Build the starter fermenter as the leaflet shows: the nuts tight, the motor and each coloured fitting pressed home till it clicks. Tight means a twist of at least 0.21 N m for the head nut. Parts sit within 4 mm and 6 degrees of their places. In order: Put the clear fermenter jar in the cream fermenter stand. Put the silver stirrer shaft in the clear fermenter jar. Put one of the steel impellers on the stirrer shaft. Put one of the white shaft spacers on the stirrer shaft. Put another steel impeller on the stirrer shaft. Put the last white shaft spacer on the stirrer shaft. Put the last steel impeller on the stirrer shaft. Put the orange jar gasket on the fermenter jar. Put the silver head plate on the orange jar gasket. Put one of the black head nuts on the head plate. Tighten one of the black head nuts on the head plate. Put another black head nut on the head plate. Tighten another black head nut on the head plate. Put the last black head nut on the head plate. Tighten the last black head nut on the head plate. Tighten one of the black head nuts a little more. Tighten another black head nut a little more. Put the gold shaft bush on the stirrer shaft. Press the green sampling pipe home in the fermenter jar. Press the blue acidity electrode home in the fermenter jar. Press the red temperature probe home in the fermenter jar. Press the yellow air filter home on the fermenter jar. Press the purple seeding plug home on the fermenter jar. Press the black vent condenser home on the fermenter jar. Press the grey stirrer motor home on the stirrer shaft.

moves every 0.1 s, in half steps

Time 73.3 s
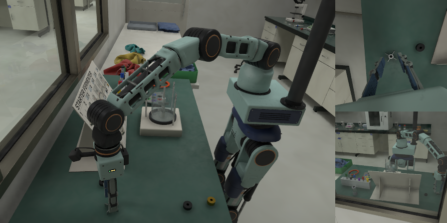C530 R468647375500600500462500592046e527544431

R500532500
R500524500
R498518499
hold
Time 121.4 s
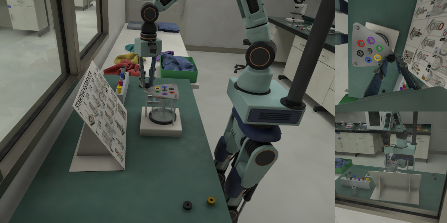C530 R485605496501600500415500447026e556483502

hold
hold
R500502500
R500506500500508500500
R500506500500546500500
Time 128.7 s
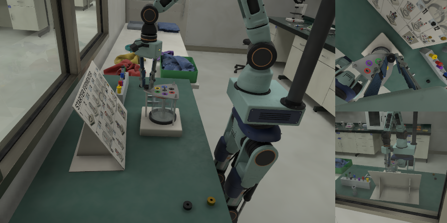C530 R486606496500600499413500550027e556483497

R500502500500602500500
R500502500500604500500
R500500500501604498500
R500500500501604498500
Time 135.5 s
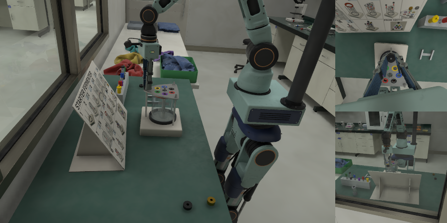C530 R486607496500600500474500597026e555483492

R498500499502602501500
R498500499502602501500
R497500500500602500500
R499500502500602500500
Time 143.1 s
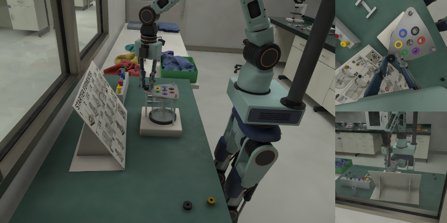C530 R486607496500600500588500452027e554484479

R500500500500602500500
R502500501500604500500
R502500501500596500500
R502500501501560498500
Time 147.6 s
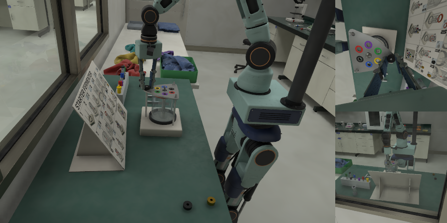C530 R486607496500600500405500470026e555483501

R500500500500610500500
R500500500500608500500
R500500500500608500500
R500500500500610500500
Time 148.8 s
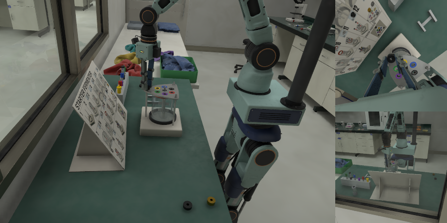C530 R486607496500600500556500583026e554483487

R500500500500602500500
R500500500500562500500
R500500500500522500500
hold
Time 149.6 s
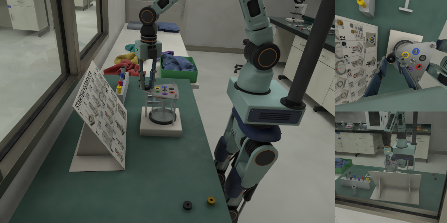C530 R486607496500600500589500546034e554483484

hold
hold
hold
R500474500
R503452495500498500500
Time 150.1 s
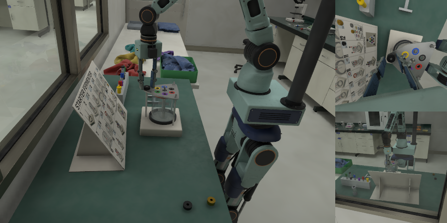C530 R486605496500600500589500546038e555482484

R512452469500486500500
R522470442500474500508
R525494427500466500500
R527514421500462500500
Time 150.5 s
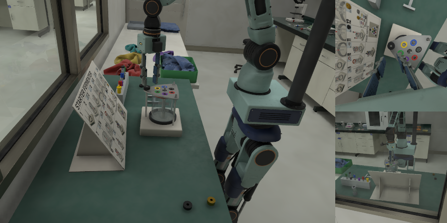C530 R490598485499600500579500561045e562479482

R527526421498462499500
R527528421498462499500
R531530419500460500500
R528530419500462500500
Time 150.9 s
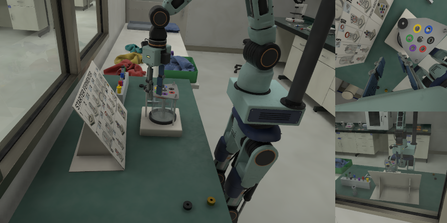C530 R496604467499600501558500582046e563479478

R529528418498464499500
R530528416498462499500
R533526413500462500500
R531526412500462500500
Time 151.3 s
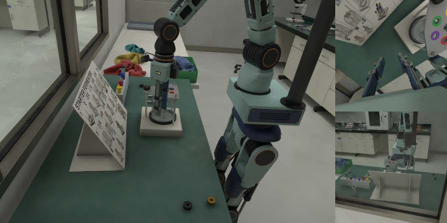C530 R502611449500600501532499595046e562481473

R527526414498462499500
R527526414497462500500
R530526413497462500500
R530526416500462500500
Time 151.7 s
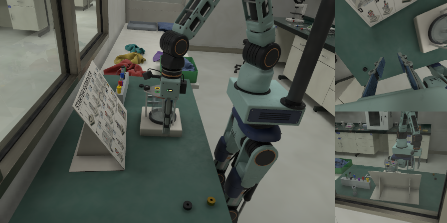C530 R508616430500600500504500600046e558484466

R528524416500462500500
R528522416498462499500
R530524416497462500500
R531530414499462502500
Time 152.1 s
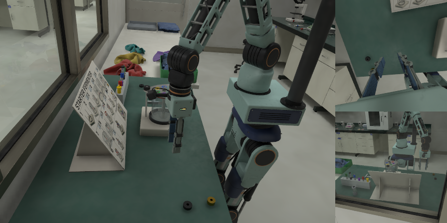C530 R515622412500600500475500597046e555488457

R531530414500462500500e480530459
R529528415498462499500
R529532418497462500500
R531538422497462500500
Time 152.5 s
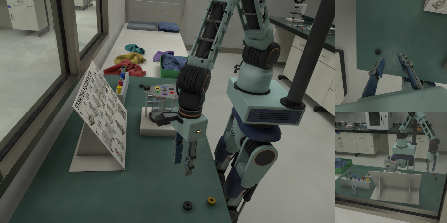C530 R521628393500600500448500586046e551496446

R528548429500464500500
R519554442500466500500
R510550465497476500500
R506540485497486500500
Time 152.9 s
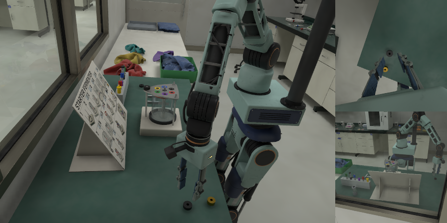C530 R525639381500600501429500571046e548506436

R502522497
R500508500
hold
hold
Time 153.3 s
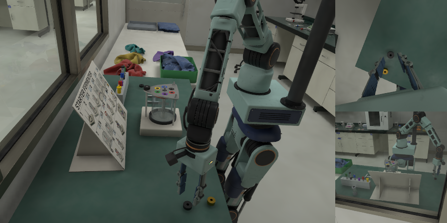C530 R526642380500600500427500569046e547507435

hold
hold
R498520499
R500540497
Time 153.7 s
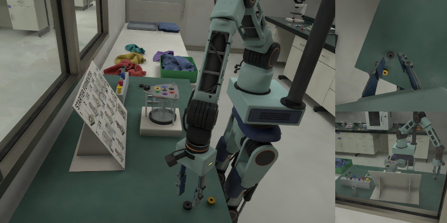C530 R526645380500600500428500569046e547508435

R500544497
R500532497
R500522500
R502516501
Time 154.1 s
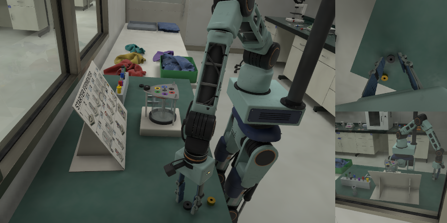C530 R526652380500600500428500569046e545513431

R500510503
hold
hold
R500500500500500500460
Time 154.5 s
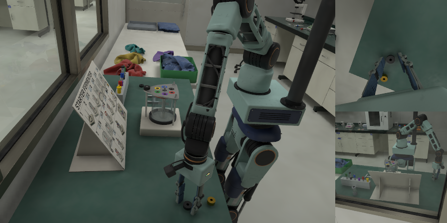C530 R526653380500600500428500569046e545514431

R500500500500500500460
R500500500500500500460
R500500500500500500466
hold
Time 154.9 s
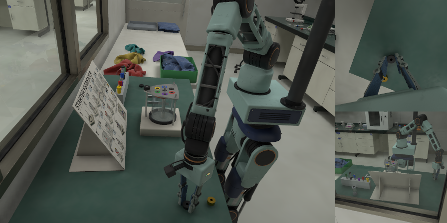C530 R526653380500600500428500569026e545514431

hold
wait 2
R500476497500498500500
R498448499500496500500
R495422514500486500500
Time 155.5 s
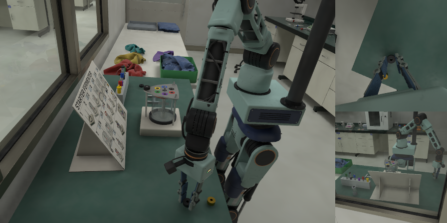C530 R525647380500600500426500568026e546510433

R489412529500478500500
R482418553501474498500
R477430574501472498500
R473444586501472498500
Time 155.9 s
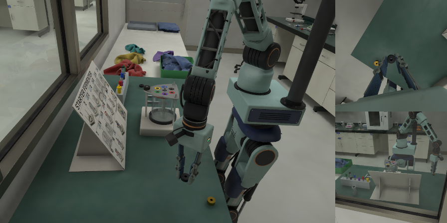C530 R522630391499600499415500553026e548498448

R468450593501472498500
R466458596501472498500
R466462596503472500500
R469464596503472500500
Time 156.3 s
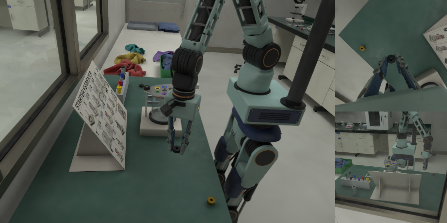C530 R515620411500600499406500534026e549489465

R473464596500472500500
R478464597500472500500
R480464601503472500500
R485464604503472500500
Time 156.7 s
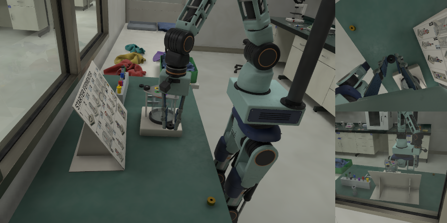C530 R510612433500600499401500513026e556482479

R489466605501472498500
R496468605501472498500
R501470602501472498500
R501468602502472501500
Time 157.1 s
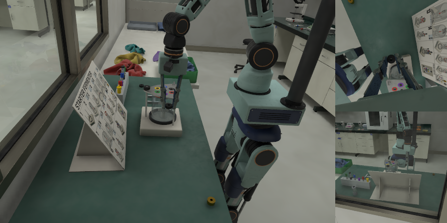C530 R509605456500600499400500492026e567477488

R502466604502472501500
R507466603503472500500
R512466604501472498500
R515466606501472498500
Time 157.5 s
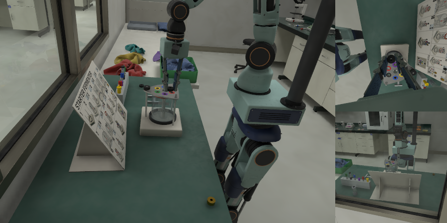C530 R510597478500600499404499471026e580474490

R518470606503472500500
R519478604503472500500
R517488603503472500500
R513512595501472498500
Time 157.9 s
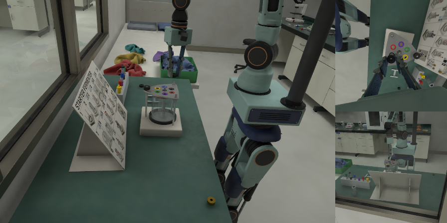C530 R514592501500600499412499452026e586473489

R508536582501474498500
R504544550503484500500
R503540520502492501500
R502524501502496501500
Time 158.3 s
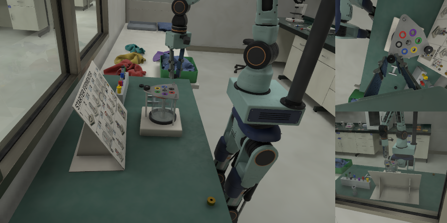C530 R516600513501600499419500441026e581474495

hold
hold
hold
R500506500
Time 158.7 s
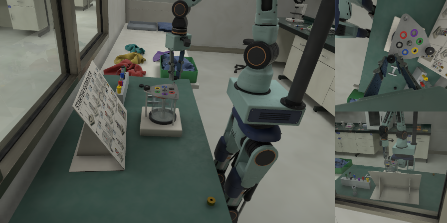C530 R516601513500600500420500440026e580474496

R500514497
R500514497
R500510500
R500510500
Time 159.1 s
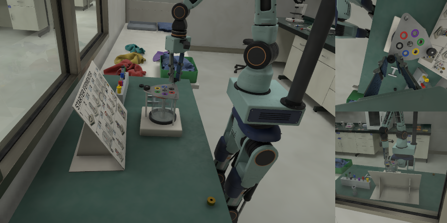C530 R516604513501600500420500440026e579475497

R500512500
R500510500
hold
hold
R502502501
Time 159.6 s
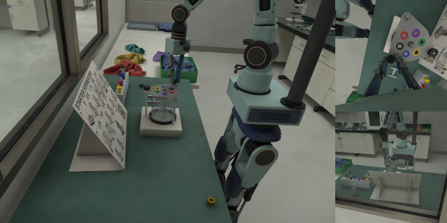C530 R516606513500600500420500440026e578475498

R502506501502506501500
R502506501500544500500
R500504503501584498500
R500502503501600498500
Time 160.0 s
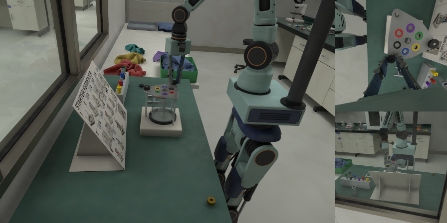C530 R516606512500600500405500468026e577475497

R500502503501604498500
R500502503500606500500
R502504501500606500500
R502504501500608500500
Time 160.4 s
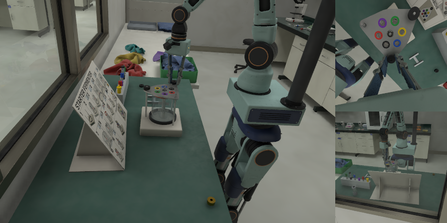C530 R516607512500600500410500544026e577475496

R502502501500606500500
R502504501500604500500
R502504501498604499500
R502504501498606499500
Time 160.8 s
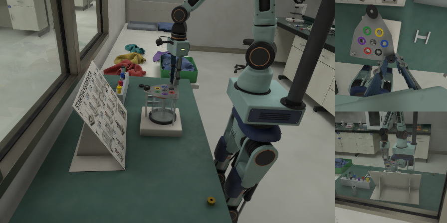C530 R516607513499600500468500595026e576475495

R504504501500604500500
R504504501500606500500
R503504500498606499500
R503504500498604499500
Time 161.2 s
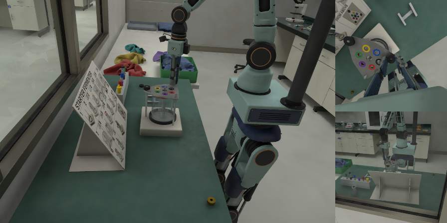C530 R516607513499600500545500589026e576475494

R503504500498604499500
R504502498498604499500
R504502498500604500500
R502502497500604500500
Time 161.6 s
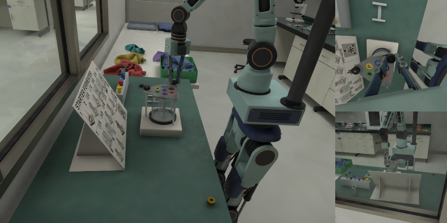C530 R516607513500600501595500532026e576475493

R502502497498606499500
R502502497497606500500
R502502497500606500500
R502502497500604500500
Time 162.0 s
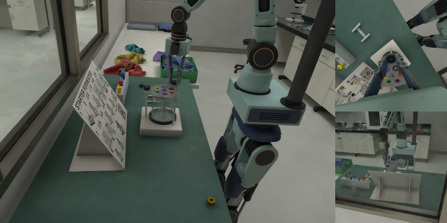C530 R516607513500600501589500455026e575475492

R502502497500604500500e500500503
R501502496500606500500
R500502497499600502500
R500502497500560500500
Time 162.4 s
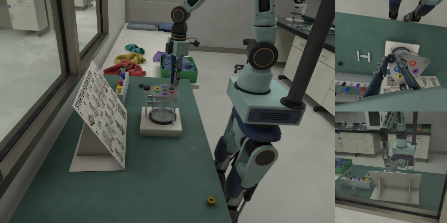C530 R516607513500600500533500406026e575475492

R500502497500520500500
hold
hold
R500502497500500500515
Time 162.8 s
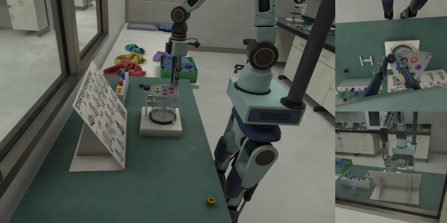C530 R516607513500600500524500403026e575475492

R500502497500492500512
R501502498500456500500
R500500500500416500500
R500498500499398502500
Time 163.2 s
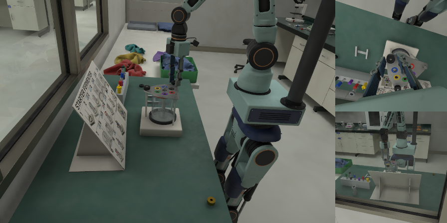C530 R516607512500600501562500421038e575475492

R500498500500394500500
R500500500500394500500
R499500502500396500500
R499500502500396500500
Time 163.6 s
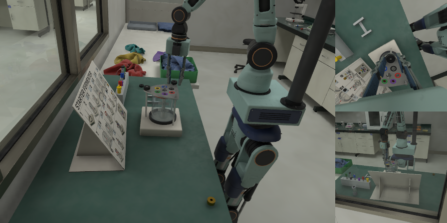C530 R516607513500600500599501488038e576475493

R499500502500394500500
R500500500500394500500
R500500500500396500500
R500500500501398498500
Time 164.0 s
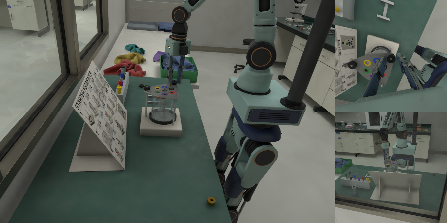C530 R516607513499600500577500563038e576475494

R500498500501396498500
R500498500500396500500
R500498500500394500500
R500500500500394500500
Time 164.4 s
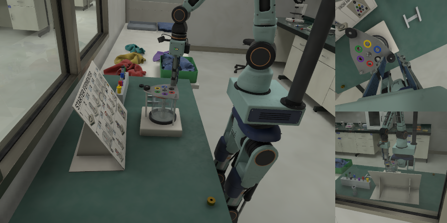C530 R516606513500600500509500600038e576475494

R500502500500396500500
R502502501500396500500
R502500501500396500500
R500500500500396500500
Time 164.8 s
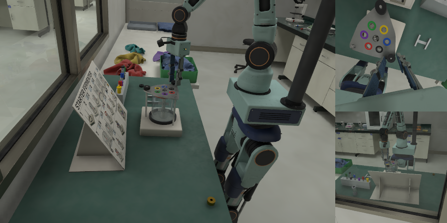C530 R516607513499600500437500577038e577475495

R500500497500396500500
R500500500500394500500
R500498500500394500500
R500498500500394500500
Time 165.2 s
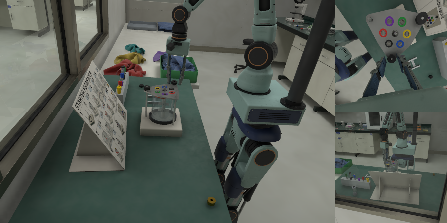C530 R516606513500600499400500509038e577475496

R500500500500396500500
R500500500500396500500
R500500500500400500500
R499500502502432501500
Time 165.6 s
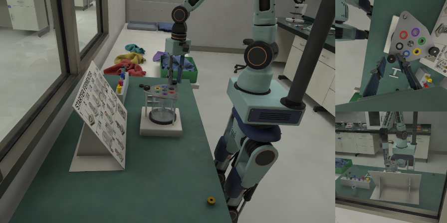C530 R516606513500600500421500439038e577475497

R499500502502466501462
R500498500500490500500
R500500500500512500500
R499500502500550500500
